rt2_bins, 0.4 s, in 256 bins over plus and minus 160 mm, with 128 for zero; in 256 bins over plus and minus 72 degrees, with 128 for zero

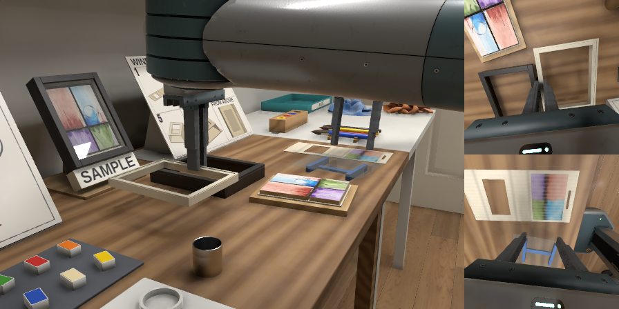R 486 -335 53, 3 21 -98, -99 13 0, 80. L 690 51 71, 1 0 -100, 6 100 0, 11. Base. Camera 243 695 297, 48 -84 -26, -87 -49 -1

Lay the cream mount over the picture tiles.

0 128 128 128 128 128 128 95 82 78 140 127 127 134 255 128 128 128
